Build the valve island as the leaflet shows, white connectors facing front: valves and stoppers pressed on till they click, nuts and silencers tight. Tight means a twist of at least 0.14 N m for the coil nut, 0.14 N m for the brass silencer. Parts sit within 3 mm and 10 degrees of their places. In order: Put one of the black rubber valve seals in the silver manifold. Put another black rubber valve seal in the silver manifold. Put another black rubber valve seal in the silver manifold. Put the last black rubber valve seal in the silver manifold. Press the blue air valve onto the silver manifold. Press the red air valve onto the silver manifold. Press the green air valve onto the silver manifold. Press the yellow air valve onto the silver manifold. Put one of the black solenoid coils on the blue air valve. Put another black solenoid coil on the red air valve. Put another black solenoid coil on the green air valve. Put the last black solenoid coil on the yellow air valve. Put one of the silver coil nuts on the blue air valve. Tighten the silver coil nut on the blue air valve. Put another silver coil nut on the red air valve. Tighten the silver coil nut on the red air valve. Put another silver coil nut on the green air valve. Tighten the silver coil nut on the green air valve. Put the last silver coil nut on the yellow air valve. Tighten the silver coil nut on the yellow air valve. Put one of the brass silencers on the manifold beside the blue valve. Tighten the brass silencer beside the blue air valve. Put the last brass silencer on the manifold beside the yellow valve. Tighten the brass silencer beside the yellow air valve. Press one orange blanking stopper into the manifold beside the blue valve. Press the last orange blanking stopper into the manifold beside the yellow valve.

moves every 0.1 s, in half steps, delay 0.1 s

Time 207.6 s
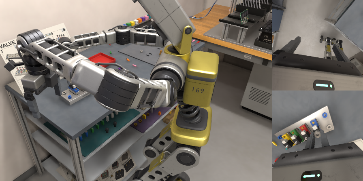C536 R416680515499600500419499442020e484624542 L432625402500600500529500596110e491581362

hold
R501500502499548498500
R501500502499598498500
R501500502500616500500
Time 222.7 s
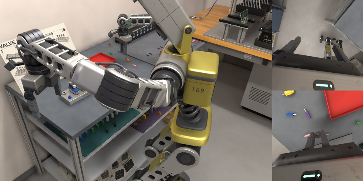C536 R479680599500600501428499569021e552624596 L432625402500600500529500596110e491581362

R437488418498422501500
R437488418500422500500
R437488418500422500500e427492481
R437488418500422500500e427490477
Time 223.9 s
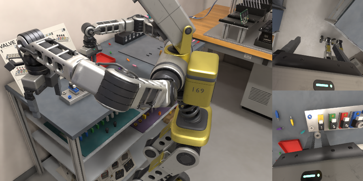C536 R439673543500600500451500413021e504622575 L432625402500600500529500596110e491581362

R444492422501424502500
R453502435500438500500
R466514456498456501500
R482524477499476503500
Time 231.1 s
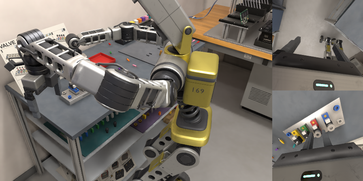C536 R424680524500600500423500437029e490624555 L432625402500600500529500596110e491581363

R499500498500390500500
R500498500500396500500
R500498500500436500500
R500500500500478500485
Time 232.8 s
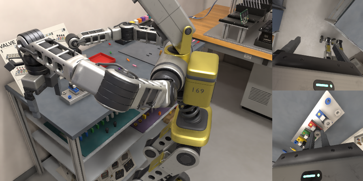C536 R424679524500600500401500490021e490625555 L432625402500600500529500596110e491581363

R500502500500612500500
R500502500500610500500
R500502500500610500500
R500502500500610500500
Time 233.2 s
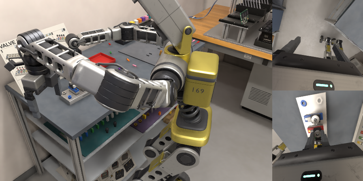C536 R424679524500600500434500575021e490625555 L432625402500600500529500596110e491581363

R500502500500610500500
R500502500500610500500
R500502500500610500500
R500500500500610500500
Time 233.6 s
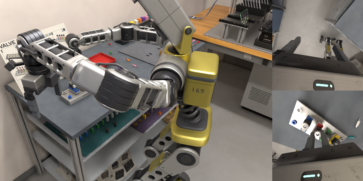C536 R424680524500600500502500600021e490625555 L432625402500600500529500596110e491581363

R502500499500610500500
R502500499500610500500
R500500500500610500500
R499500498500610500500
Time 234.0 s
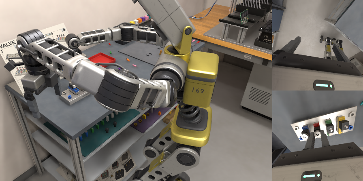C536 R424680524500600500576500565021e490626555 L432625402500600500529500596110e491581363

R499500498500610500500
R499500498498610501500
R499500498501610502500
R499500498500610500500
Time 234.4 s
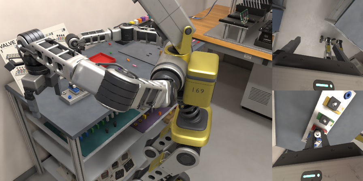C536 R425680524500600500599500487021e490626555 L432625402500600500529500596110e491581363

R499502498498602501500
R499500498499564503500
R499500498500522500500
R499500498500504500500
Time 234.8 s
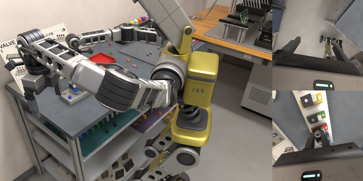C536 R425680524500600500567500426021e490626555 L432625402500600500529500596110e491581363

hold
hold
R499500498500498500514
R499500498500498500508
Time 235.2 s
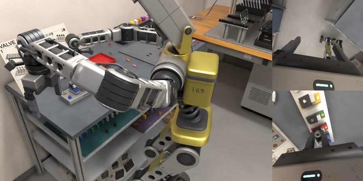C536 R425680524500600500567500425021e490626555 L432625402500600500529500596110e491581363

hold
hold
R501500502500492500500
R501500502500454500500
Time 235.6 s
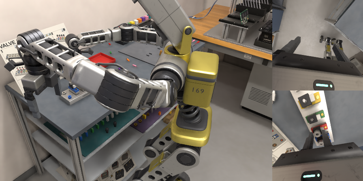C536 R424680524500600500568500426029e490626555 L432625402500600500529500596110e491581363

R500502500500412500500
R500500500500392500500
R500500500500390500500
R501500502500390500500
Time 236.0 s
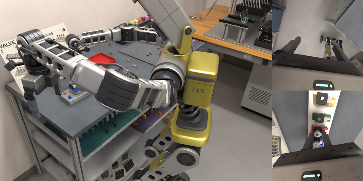C536 R425680524500600500599500483029e490626555 L432625402500600500529500596110e491581363

R500500500500390500500
R500500500500390500500
R500500500500388500500
R500500500500388500500
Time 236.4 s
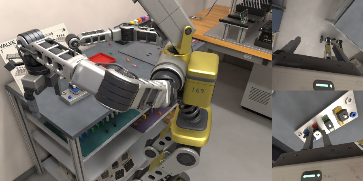C536 R425680524500600500578500562029e490626555 L432625402500600500529500596110e491581363

R498500501500390500500
R498500501500390500500
R500500500500390500500
R500500500500390500500
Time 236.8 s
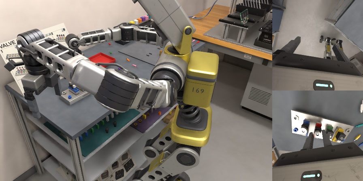C536 R424680524500600500505500600029e490625555 L432625402500600500529500596110e491581363

R498500501500390500500
R500500500500390500500
R500500500500390500500
R500498500500388500500
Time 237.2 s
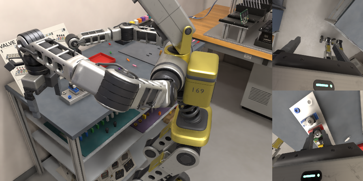C536 R424680524500600500436500577029e490625555 L432625402500600500529500596110e491581363

R500500500500388500500
R500500500500390500500
R501500502500390500500
R501500502500390500500
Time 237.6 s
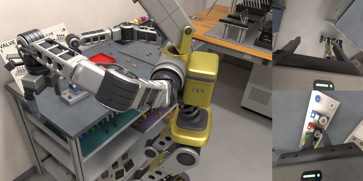C536 R424680524500600500400500503029e490625555 L432625402500600500529500596110e491581363

R500500500500390500500
R500500500500390500500
R502500499502390499500
R502500499502390499500
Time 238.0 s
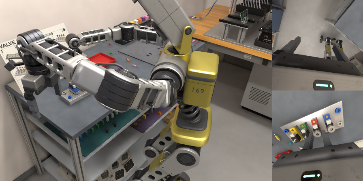C536 R424680524499600500439500421029e490625555 L432625402500600500529500596110e491581363

R499500498500396500500
R499500498500436500500
R500500500500478500485
hold
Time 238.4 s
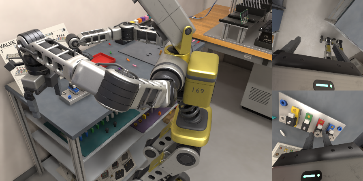C536 R424680524499600500493500400029e490624555 L432625402500600500529500596110e491581363

hold
hold
R500500500500508500492
R500500500500548500500
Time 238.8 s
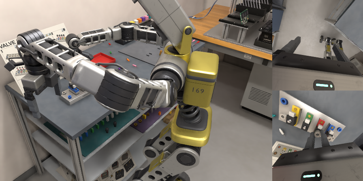C536 R424680524499600500494500400021e490624555 L432625402500600500529500596110e491581363

R497502499500588500500
R498502501500606500500
R498502501500610500500
R498502501500610500500
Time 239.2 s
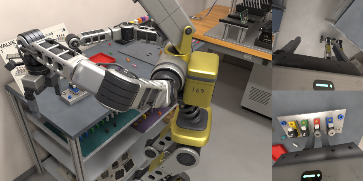C536 R424680524500600500435500424021e490625555 L432625402500600500529500596110e491581363

R500502500500610500500
R500502500498610501500
R500502500500610500500
R500502500500610500500
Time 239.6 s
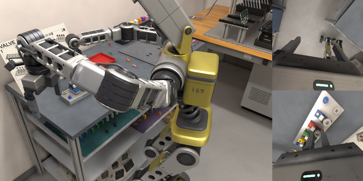C536 R424680524500600500400500509021e490625555 L432625402500600500529500596110e491581363

R499502498500610500500
R499502498500610500500
R499502498500610500500
R500502500500610500500
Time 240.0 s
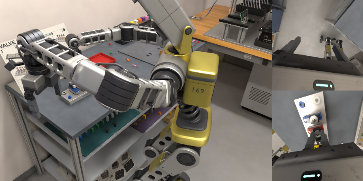C536 R424680524500600500432500574021e489625555 L432625402500600500529500596110e491581363

R500502500500610500500
R500502500500610500500
R500502500500612500500
R500502500500612500500
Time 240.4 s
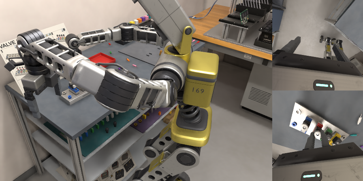C536 R424680524500600500521500598021e490626555 L432625402500600500529500596110e491581363

R500502500500610500500
R500502500500610500500
R500502500500610500500
R500502500500610500500
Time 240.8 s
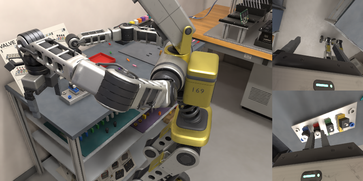C536 R425680524500600500587500550021e490626555 L432625402500600500529500596110e491581363

R500502500500610500500
R500502500500610500500
R500502500500610500500
R500502500500610500500
